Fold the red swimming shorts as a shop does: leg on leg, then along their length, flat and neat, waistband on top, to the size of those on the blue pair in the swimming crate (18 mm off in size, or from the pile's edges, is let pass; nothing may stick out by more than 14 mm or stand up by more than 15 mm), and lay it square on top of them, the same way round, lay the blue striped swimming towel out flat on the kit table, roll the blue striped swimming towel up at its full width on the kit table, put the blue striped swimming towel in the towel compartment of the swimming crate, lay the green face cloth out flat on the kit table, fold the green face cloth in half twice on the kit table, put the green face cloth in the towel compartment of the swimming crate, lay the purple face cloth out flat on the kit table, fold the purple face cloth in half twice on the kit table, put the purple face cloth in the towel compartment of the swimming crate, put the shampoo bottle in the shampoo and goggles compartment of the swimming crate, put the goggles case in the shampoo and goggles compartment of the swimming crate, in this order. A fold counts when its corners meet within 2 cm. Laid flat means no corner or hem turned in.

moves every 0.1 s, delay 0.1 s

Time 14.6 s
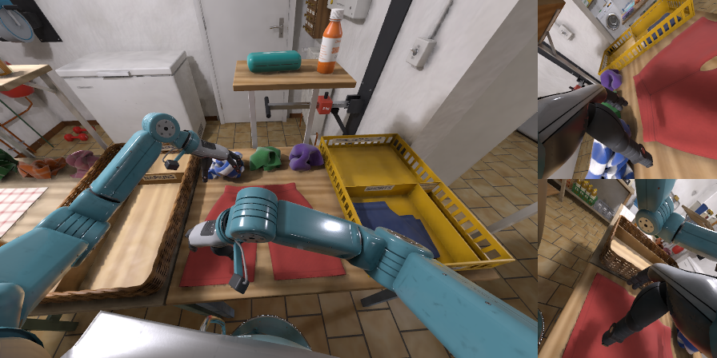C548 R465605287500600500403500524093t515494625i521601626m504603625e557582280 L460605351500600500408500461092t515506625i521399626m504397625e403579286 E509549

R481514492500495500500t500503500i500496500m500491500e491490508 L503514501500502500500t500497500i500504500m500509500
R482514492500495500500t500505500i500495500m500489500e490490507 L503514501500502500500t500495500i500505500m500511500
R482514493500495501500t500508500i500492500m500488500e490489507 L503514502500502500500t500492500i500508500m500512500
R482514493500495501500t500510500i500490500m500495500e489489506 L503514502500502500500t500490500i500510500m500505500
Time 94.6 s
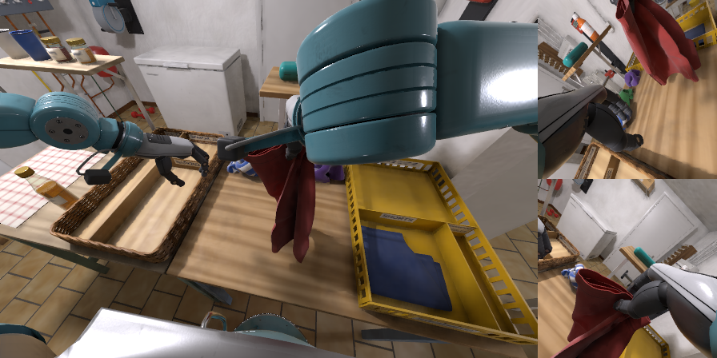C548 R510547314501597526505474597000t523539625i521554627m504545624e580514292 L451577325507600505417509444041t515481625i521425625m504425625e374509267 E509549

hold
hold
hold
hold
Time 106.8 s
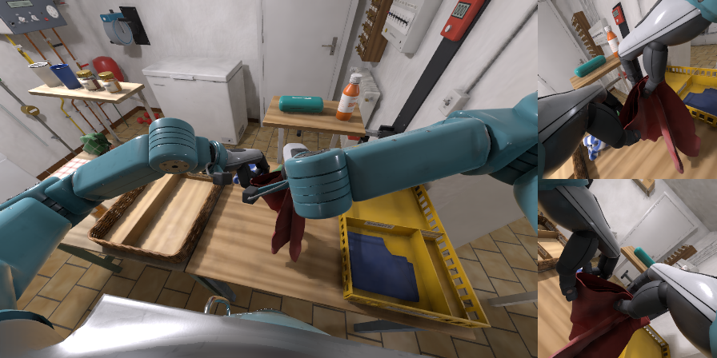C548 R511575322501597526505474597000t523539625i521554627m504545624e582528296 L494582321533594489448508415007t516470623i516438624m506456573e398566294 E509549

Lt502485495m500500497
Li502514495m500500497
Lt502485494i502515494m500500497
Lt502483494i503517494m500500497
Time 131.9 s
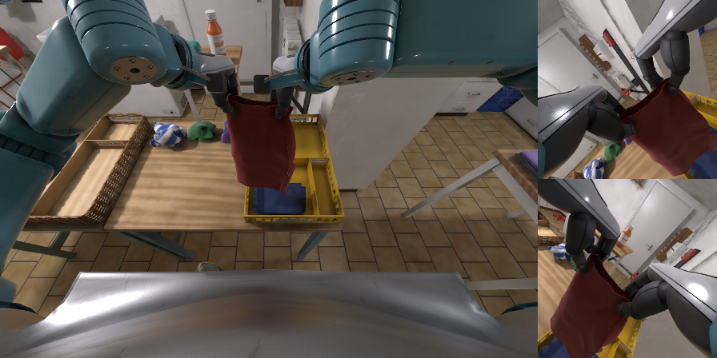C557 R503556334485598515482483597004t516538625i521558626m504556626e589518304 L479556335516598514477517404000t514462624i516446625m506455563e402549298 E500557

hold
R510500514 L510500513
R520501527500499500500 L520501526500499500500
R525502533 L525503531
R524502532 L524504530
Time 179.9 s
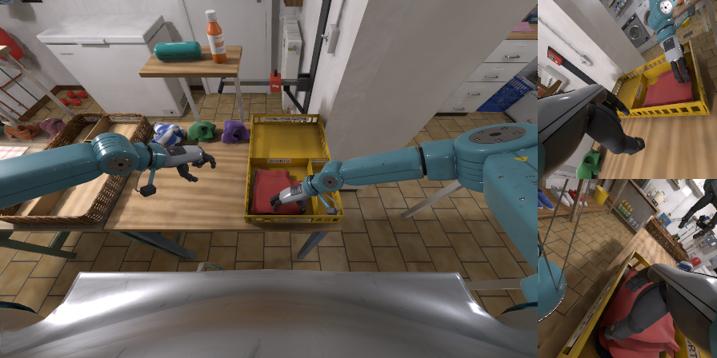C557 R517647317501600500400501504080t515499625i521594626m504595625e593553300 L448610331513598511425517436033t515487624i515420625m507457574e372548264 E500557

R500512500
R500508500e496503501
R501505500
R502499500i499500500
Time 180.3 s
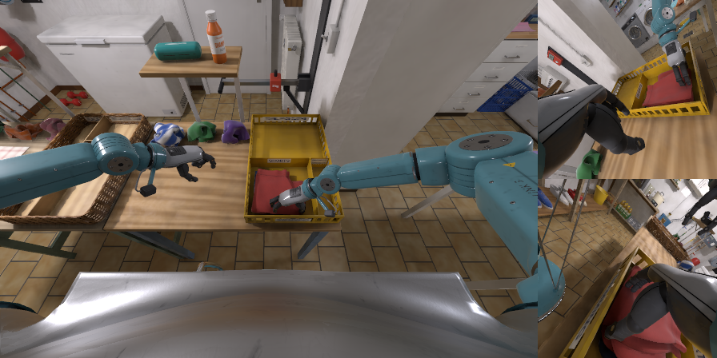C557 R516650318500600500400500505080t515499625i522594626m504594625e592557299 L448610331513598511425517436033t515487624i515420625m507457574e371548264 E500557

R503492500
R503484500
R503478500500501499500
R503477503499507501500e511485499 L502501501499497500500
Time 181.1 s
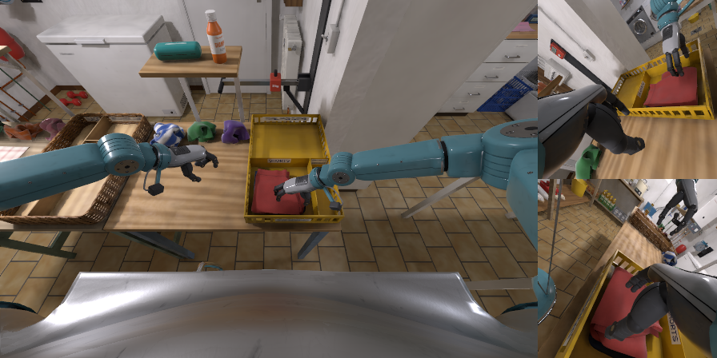C557 R519636322498600498403499524081t515499625i521595626m504595625e599549298 L450611332513599510431516430033t515487624i515420625m507457574e372550266 E500557

R504485521499518503500t500502500i501498500m500497500 L518507510497492499500
R503488520499518502500i500499500m500499500 L521508511498493499500
R501490519499517502500t500508500i500496500m500497500 L524508512498493499500
R501492519499517502500t500503500m500496500 L526510513498493500500e521516520
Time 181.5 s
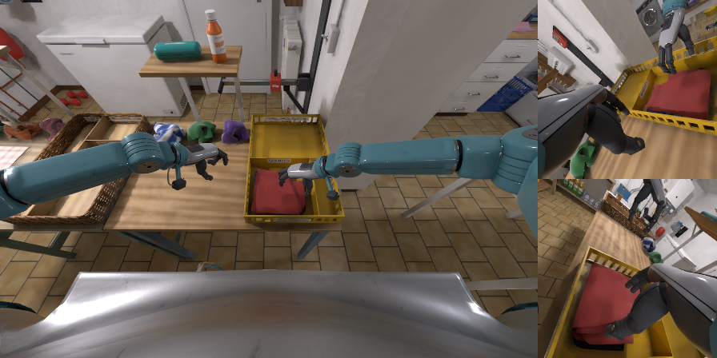C557 R521630330494600497412496548077t515501625i521593626m504593625e603549295 L458614336514599507439514422033t515487624i515420625m507457574e378556271 E500557

R500493519500518502500t500504500i500496500m500495500 L527510514498493500500e523516520
R501493520500518503500t500503500i500496500m500495500 L528510515498493499500e525517519
R501493521500518503500i500496500m500495500 L529511514498492499500e528517518
R501494522500518502500t500504500i500496500m500495500 L530511515498492499500
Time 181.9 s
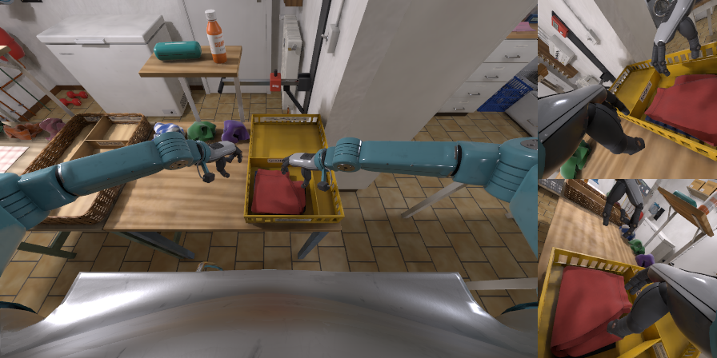C557 R521627338489599498428494569067t515506625i521588626m504588625e604553293 L470618343514599505448512416033t515487624i515420625m507457574e387563280 E500557

R500496522500517502500i500496500m500495500 L530510515498493500500
R500497522500517502500t500504500i500496500m500495500 L529510514498493500500
R500498521500517502500t500503500i500496500 L526510513498493499500
R500499513501511502500t500504500i500497500 L516506508
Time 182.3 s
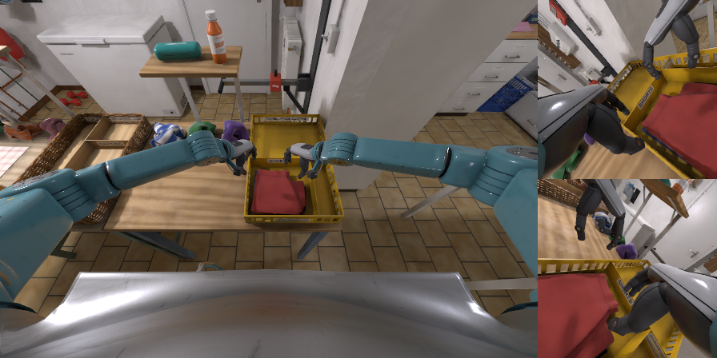C557 R521625348486599501448492585057t515510625i521583626m504581625e601558292 L482623349514599503457509410033t515487624i515420625m507457574e401570287 E500557

Rt500504500i500497500m500498500 L506502503
Rt500501500i500499500m499500500
R500500500t500504500i500497500m500499500
Rt499500500i501500500m500501500
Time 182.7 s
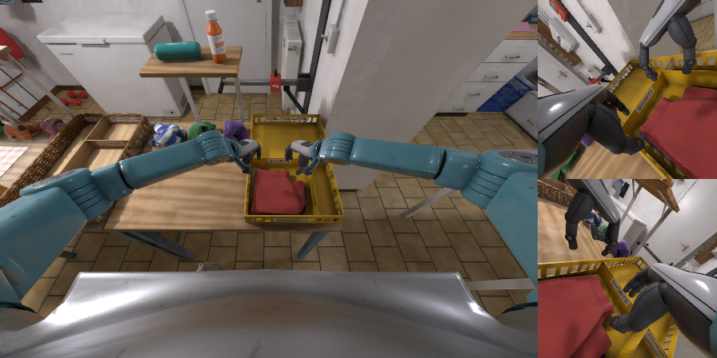C557 R521625350485599502454491588052t515513625i521580626m504580625e600560292 L485624350515599503459508409033t515487624i515420625m507457574e406571289 E500557

Rt500499500
Ri500501500 L500505494500496502500t501500500
Rt500499500 L501513483499491505500
L503519476498487507500t500499500
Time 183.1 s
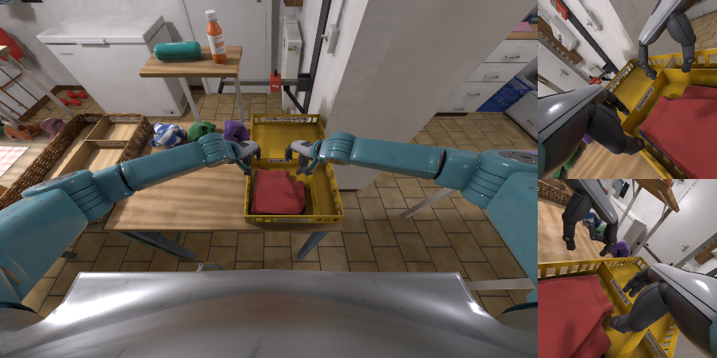C557 R521625350485599502454491588052t515513625i521580626m504581625e600560292 L485625348513599503463508407033t515487624i515420625m507457574e406572289 E500557

L503519475498485508500
L502519477498485508500t500499500
L502519480498486508500e519514498
L503519485498486508500e522512500
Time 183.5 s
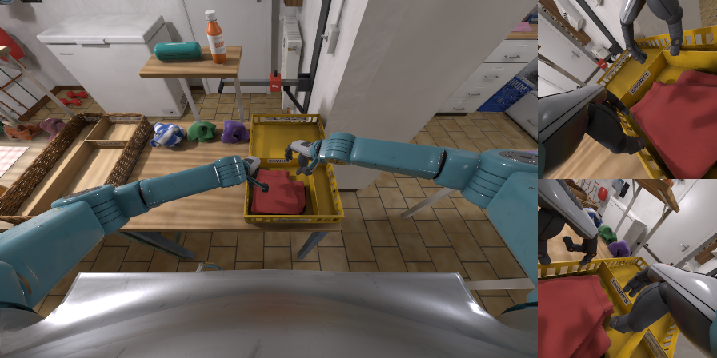C557 R521625350485599502454491588052t515513625i521580626m504581625e600560292 L486634337500600501485501401032t515486624i515420625m507457574e413581285 E500557

L502518489498485508500
L502517493498488507500
L501517496
L500518497500499501500
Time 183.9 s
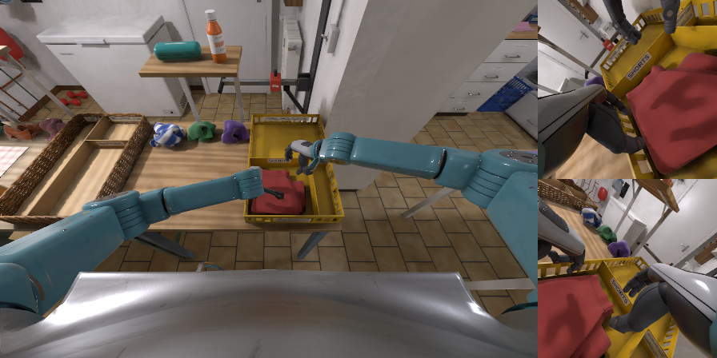C557 R521625350485599502454491588052t515513625i521580626m504581625e600560292 L486641334492600498501498400032t515486624i515420625m507457574e421584285 E500557

L499518498
L500517499
L501515499
L500513499
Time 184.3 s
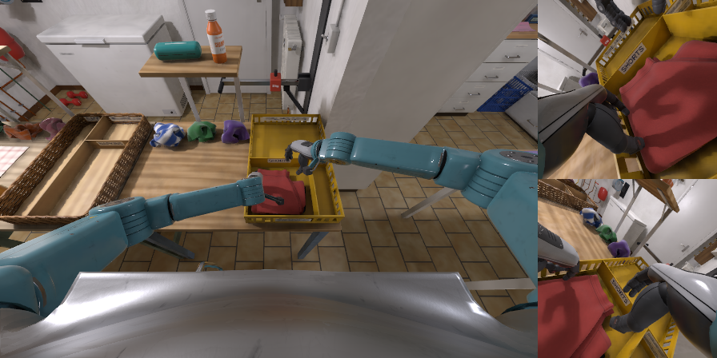C557 R521625350485599502454491588052t515513625i521580626m504581625e600560292 L486648333491600498501498400032t515486624i515420625m507457574e423587283 E500557

L500510499
L499507499
hold
L499501500
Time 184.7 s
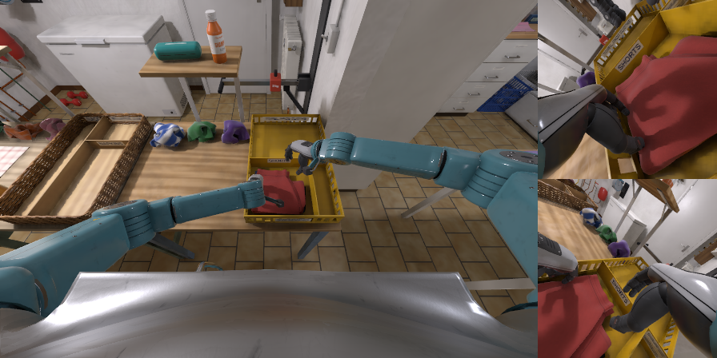C557 R521625350485599502454491588052t515513625i521580626m504581625e600560293 L486651333492600499501499400032t515486624i515421625m507457574e424588282 E500557

L499493501i500500501
L499485502e496493507
L499480504
L500483508
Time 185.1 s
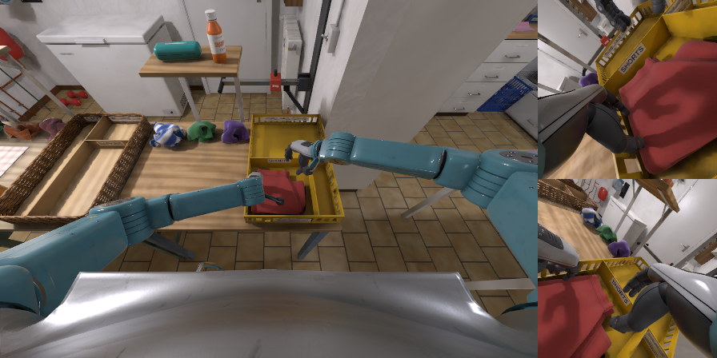C557 R521625350485599502454491588052t515513625i521580626m504581625e600560292 L486646334491600498501498400032t515486624i515421626m507457574e423587283 E500557

L501491512
L502497514
L501500514
L501502510
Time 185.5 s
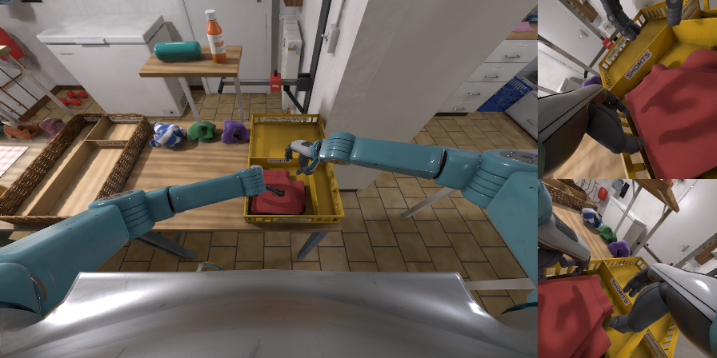C557 R521625350485599502454491588052t515513625i521580626m504581625e600560292 L486643338491600498501498400032t515486624i515421626m507457574e423585286 E500557

L500506505
L500511501
L500516499
L500516500
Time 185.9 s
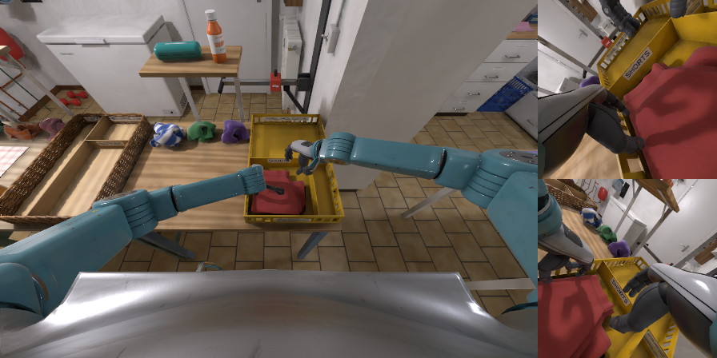C557 R521625350485599502454491588052t515513625i521580626m504581625e600560292 L487647341491600498501498400032t515486624i515421626m507457574e425585286 E500557

L500514500
L500510500
hold
L500502499i500499499
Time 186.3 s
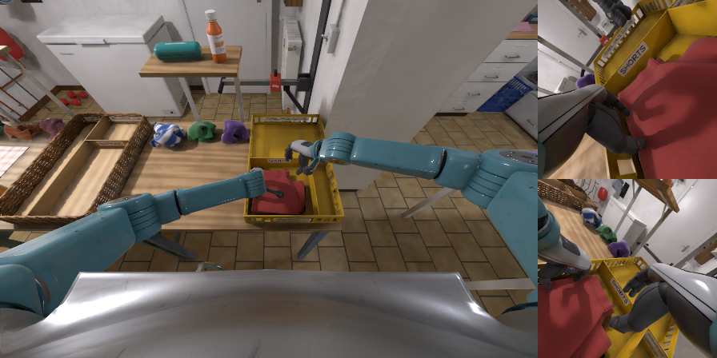C557 R521625350485599502454491588052t515513625i521580626m504581625e600560293 L487651341491600498501498400032t515486624i515422626m507457574e426586285 E500557

L500497500
L499489500
L499480501t501499500e494492506
L500475502e494490508
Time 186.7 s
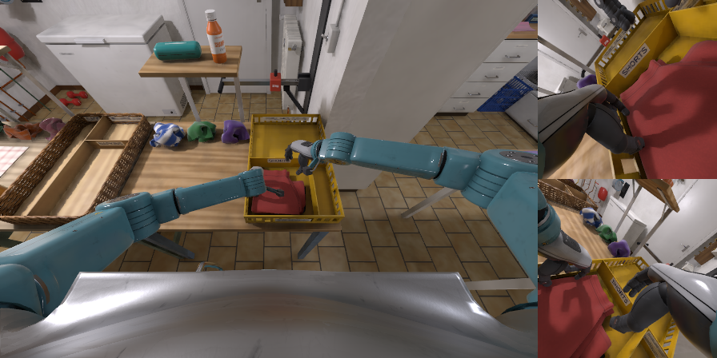C557 R521625350485599502454491588052t515513625i521580626m504581625e600560292 L487648340491600498501498400032t515486624i515421625m507457574e426586285 E500557

L500474503
L500476503500503498500t500501500
L499479504501509495500
L498481505502513493500
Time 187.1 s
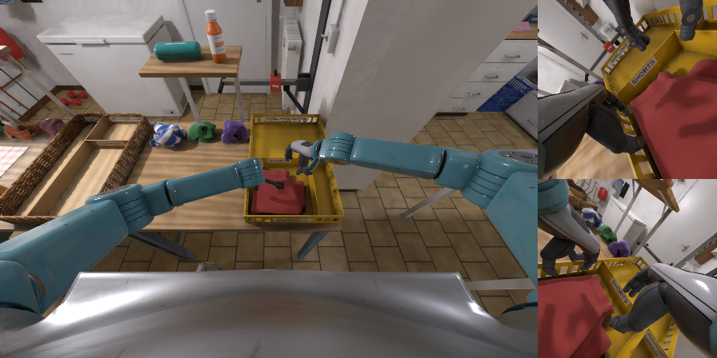C557 R521625350485599502454491588052t515513625i521580626m504581625e600560292 L487637342493600499498499400032t515486624i515421625m507457574e423582288 E500557

L497481507502515493500
L497482510502515492500
L497483511502515492500
L497483512501514492500i500499500
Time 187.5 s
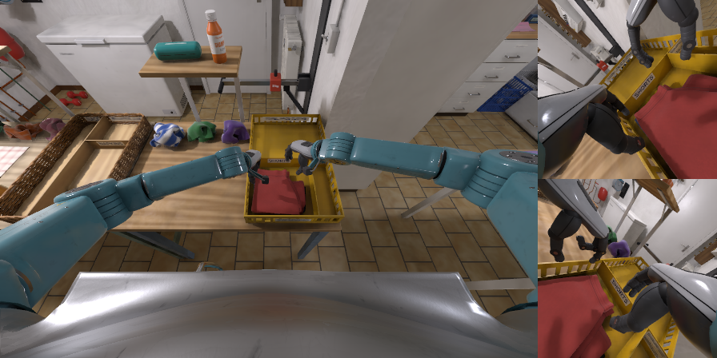C557 R521625350485599502454491588052t515513625i521580626m504581625e600560292 L486630345504600502476503403032t515486624i515421625m507457574e413578288 E500557

L496483514501514492500
L497487512502511494500
L498494506501506497500
hold
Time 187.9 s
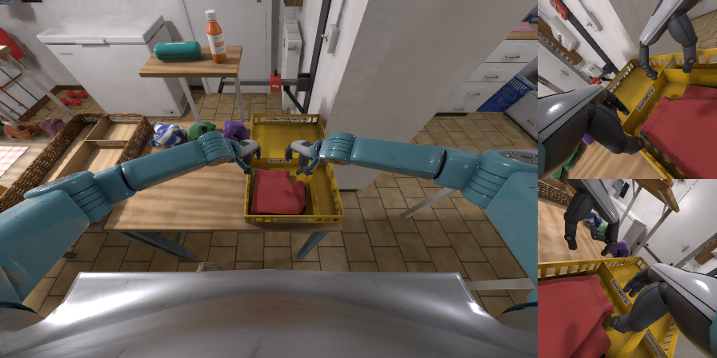C557 R521625350485599502454491588052t515513625i521580626m504581625e600560292 L485624350514599503460508409033t515486624i515420625m507457574e406573288 E500557

hold
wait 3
L501500499
hold
hold
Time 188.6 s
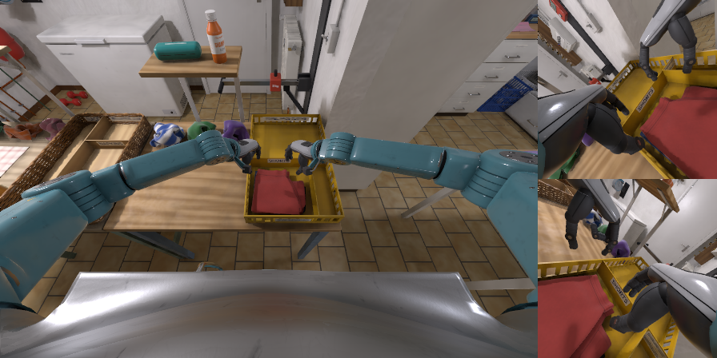C557 R521625350485599502454491588052t515513625i521580626m504581625e600560292 L485624350514599503459508409033t515486624i515420625m507457574e406572288 E500557

hold
R505507504501507498500t500505500i500495500m500495500
R511515508503514497500t500508500m500492500
R513518509504516497500t500505500i500495500
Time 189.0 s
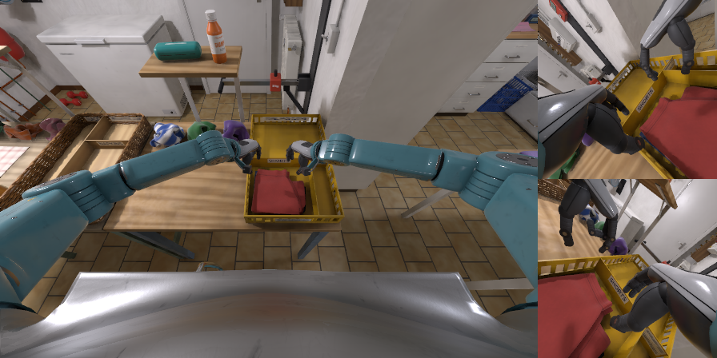C557 R523628352488599505462490592044t515517625i521577626m504576625e599563291 L485624350514599503460508409033t515486624i515420625m507457574e406573288 E500557

R512517508504516497500t500506500i500493500m500494500
R510518507504517496500t500509500i500492500m500495500e489516497
R508518507504517496500t500511500i500492500m500493500
R505518506504517496500t500511500i500494500m500489500
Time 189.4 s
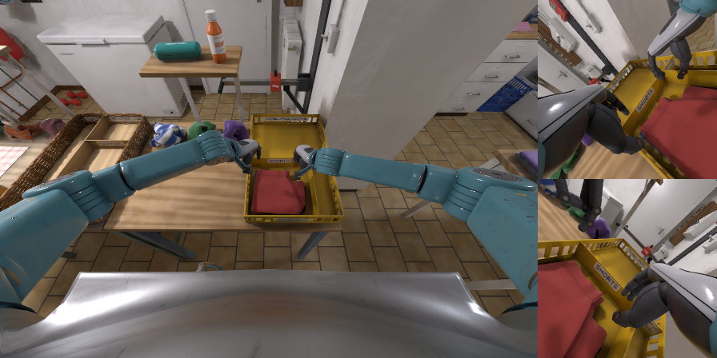C557 R527634355494599512482487597030t515525625i521569626m504570625e597568290 L485624350514599503459508409033t515486624i515420625m507457574e406573289 E500557

R503518504504516497500t500505500i500494500m500493500
R502519503503510498500t500505500i500494500m500495500
R501520503i500494500m500496500
R500521502t500506498i500496498m500498499
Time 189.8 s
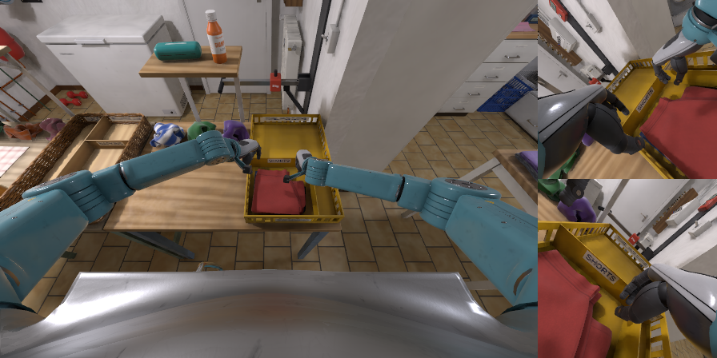C557 R529642357500599517500483599013t515533625i521562626m504561625e590576289 L485624350514599503460508409033t515486624i515420625m507457574e406573289 E500557

R499522502t500502500i500497500m500498500
R500521502t500503499i500497500m500499500
R500519501t500507498i500495499m500498499
R500514501t500501500i500499500m500499500e494503501
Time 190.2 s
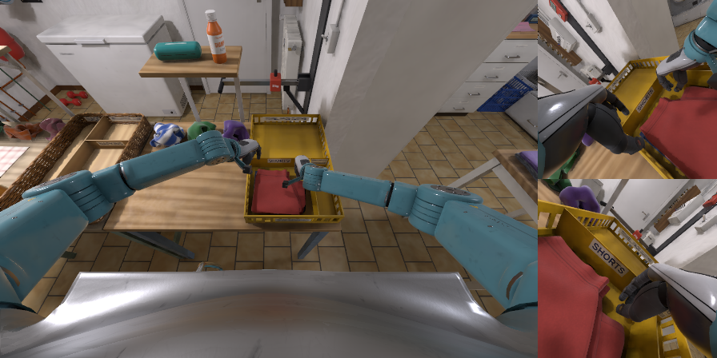C557 R529651358500599517499483599006t515537624i521557625m504558625e586579287 L485624350514599503460508409033t515486624i515420625m507457574e406573288 E500557

R500509501t500504499i500497499m500498500
R498504501t500496502i500502501m500500501
R495501500t500497501
R492500500
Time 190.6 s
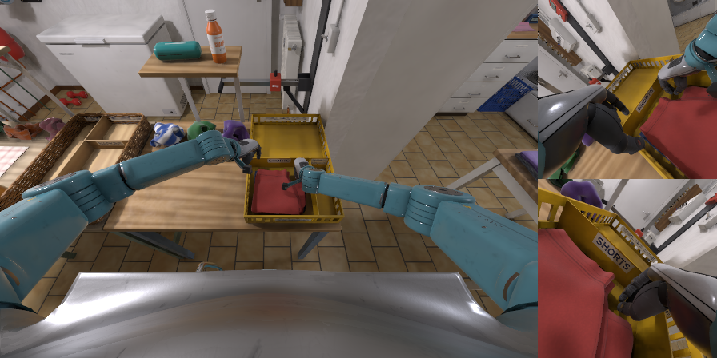C557 R528654359500599517499483598002t515539624i521556625m504557625e583580287 L485623350514599503460508409033t515486624i515420625m507457574e406572288 E500557

R489500499t500497500
R488500499
R488500500
R491500500t501499501
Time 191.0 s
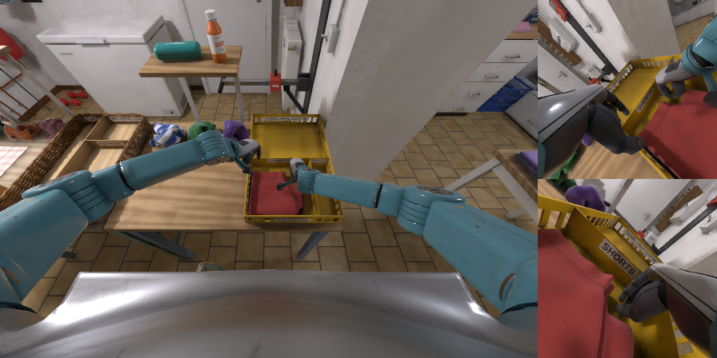C557 R524654358500599517499483598006t514537624i521557626m504557625e580581288 L485623350514599503460508409033t515486624i515420625m507457574e406572288 E500557

R493500500
hold
hold
R502499500
